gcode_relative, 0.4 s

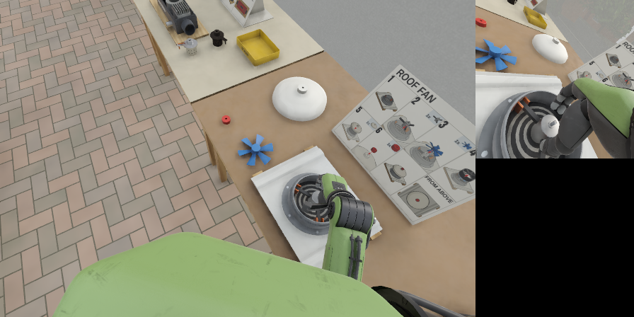R 386 -165 100, 0 0 -100, 100 -3 0, 56, tips 15 11 124, 24 82 126, 6 82 125, -10 41 66. Base. Camera 111 16 767, 44 12 -89, 26 -96 0

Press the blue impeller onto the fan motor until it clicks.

G91 G1 X0.1 Y-1.1 Z29.2 A0.0 B-0.1 C-0.5 S56.2
